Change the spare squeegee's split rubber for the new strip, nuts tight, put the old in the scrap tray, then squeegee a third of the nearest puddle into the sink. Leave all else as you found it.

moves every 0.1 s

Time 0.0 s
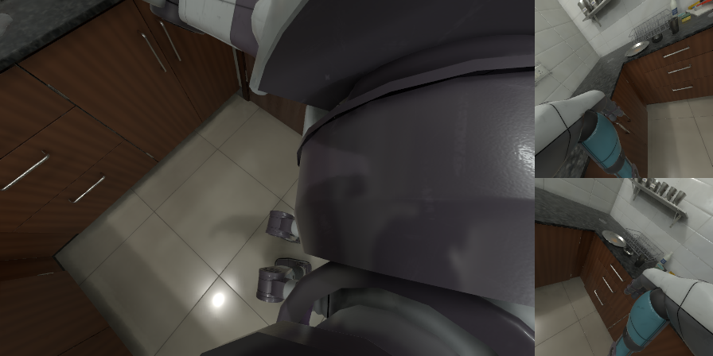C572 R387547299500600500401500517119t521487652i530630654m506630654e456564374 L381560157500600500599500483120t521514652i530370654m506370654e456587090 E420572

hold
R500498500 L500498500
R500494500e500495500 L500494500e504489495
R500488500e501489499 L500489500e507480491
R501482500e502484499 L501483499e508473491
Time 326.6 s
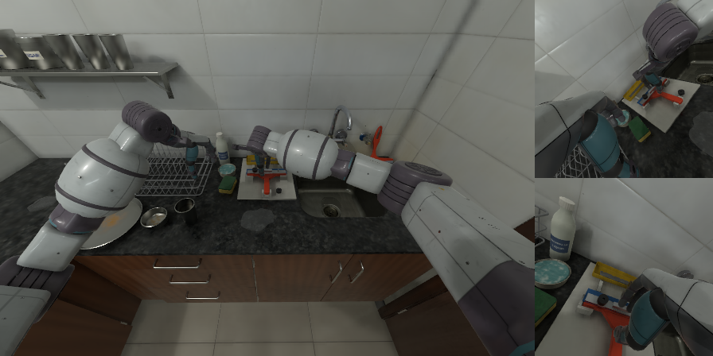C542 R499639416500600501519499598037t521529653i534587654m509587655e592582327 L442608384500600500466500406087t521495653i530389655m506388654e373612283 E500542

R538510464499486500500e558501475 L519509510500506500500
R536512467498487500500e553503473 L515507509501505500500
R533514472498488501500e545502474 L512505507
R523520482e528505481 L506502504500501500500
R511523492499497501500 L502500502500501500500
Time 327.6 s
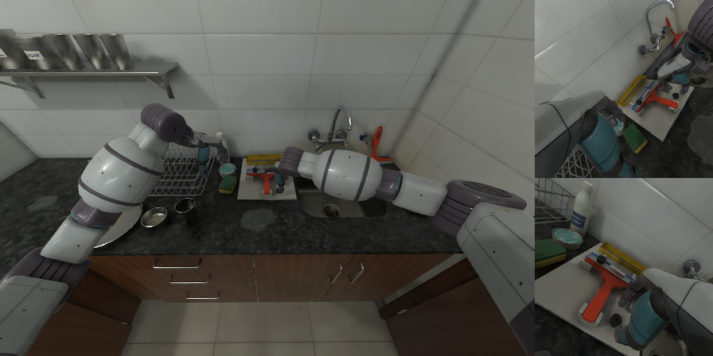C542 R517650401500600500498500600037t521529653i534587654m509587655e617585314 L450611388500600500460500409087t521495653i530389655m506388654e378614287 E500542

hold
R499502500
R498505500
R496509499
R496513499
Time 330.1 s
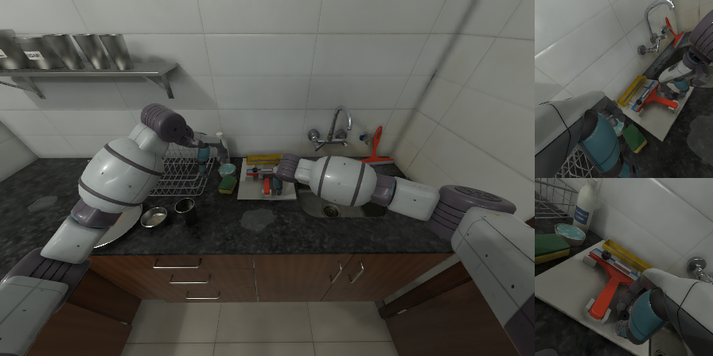C542 R515655400500600500498500600018t522538653i533576654m509578654e615588314 L450612388500600500460500409087t521495653i530389655m506388654e378614287 E500542

R499483499e501490504
R500475499e503486504
R501472501e503485504
R501473507500498500500
R501480515499494499500
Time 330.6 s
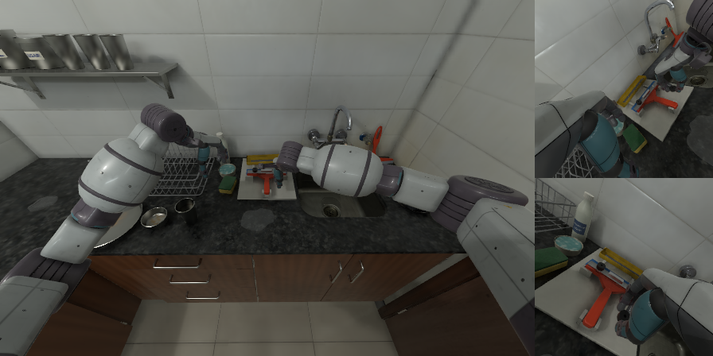C542 R515643402500600501496499600018t522538653i533576654m509578654e616582315 L450611388500600500460500409087t521495653i530389655m506388654e378614287 E500542

R502490529499489499500
R502498542500485500500
R501504549500483501500t500509497i500495498m500495498e486492511
R499503549500483501500t500511497
R500501541501485501500t500512496i499494498m500494497
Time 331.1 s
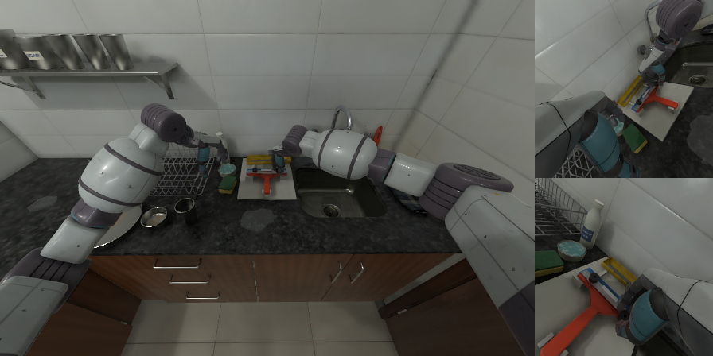C542 R515643422501600499470501595018t521539653i534575654m509578654e610578320 L450612388499600500460500409087t521495653i530389655m506388654e378614287 E500542

R500501531501489501500t500512497
R501500517502494501500m499493498
R500500506
R501501500501500500500
Rt500508498i499496499m500496498
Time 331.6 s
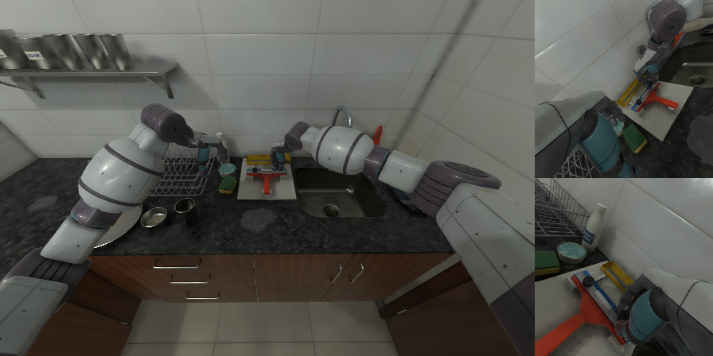C542 R515643429500600500463500593017t521539653i534575654m508578654e606578323 L450611388500600500460500409087t521495653i530389655m506388654e378614287 E500542

hold
hold
hold
R500500500
R500501500
R501502500
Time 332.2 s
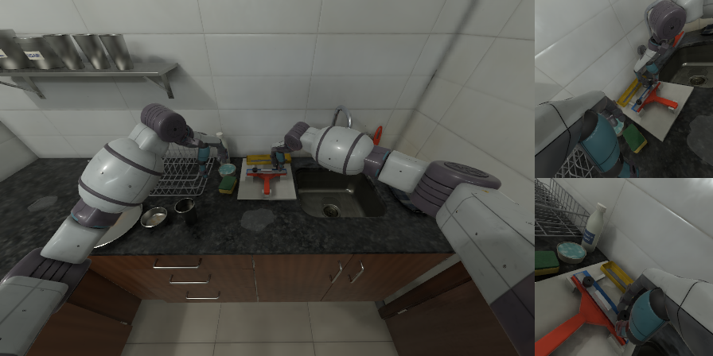C542 R515643429500600500463500593018t521539653i533576654m509578654e606578323 L450611388500600500460500409087t521495653i530389655m506388654e378614287 E500542

R501503500
R501502500
R500502499
R499502499
R499503500
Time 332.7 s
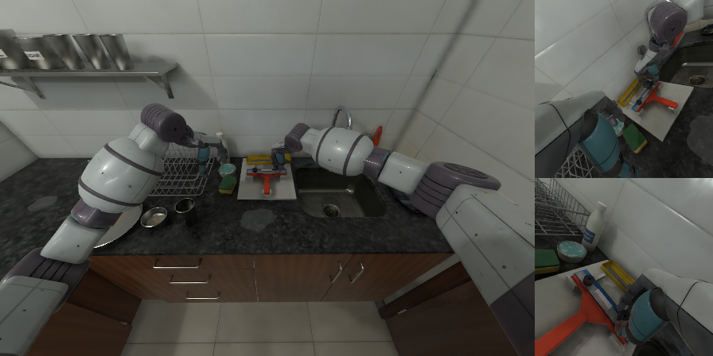C542 R515644429500600501463500593018t521539653i533576654m509578654e606578322 L450611388500600500460500409087t521495653i530389655m506388654e378614287 E500542

R500504500
R500505500t500510498i500495499m500495499
R500500500t500512497i500494498m500494498
hold
Rm500493498
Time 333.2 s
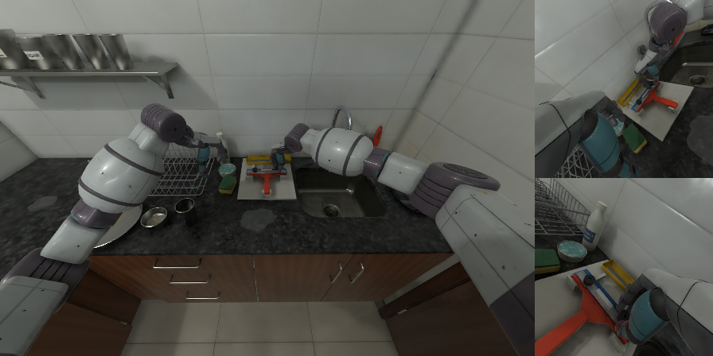C542 R515644428500600500463500593017t521539653i534575654m509578654e606579322 L450612388500600500460500409087t521495653i530389655m506388654e378614287 E500542

hold
hold
hold
R501499500t501509498i499496499m500495498
R501498500
R501497500
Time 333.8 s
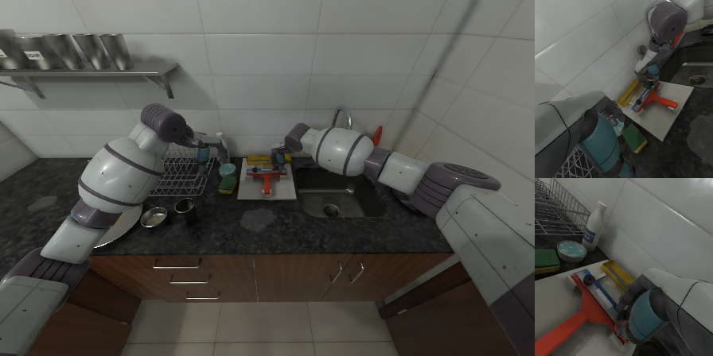C542 R516644428500600500463500593018t521538653i534575654m509578655e606578322 L450612388500600500460500409087t521495653i530389655m506388654e378614287 E500542

R500497500
R501497500
R501497500
hold
hold
